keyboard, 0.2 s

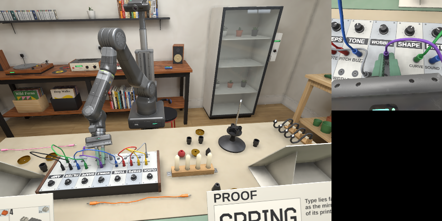R -307 588 571, 17 71 -68, -97 0 -25, 10. Base. Camera 668, -1 49 87, 100 2 0

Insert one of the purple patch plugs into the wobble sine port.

> r1 z16
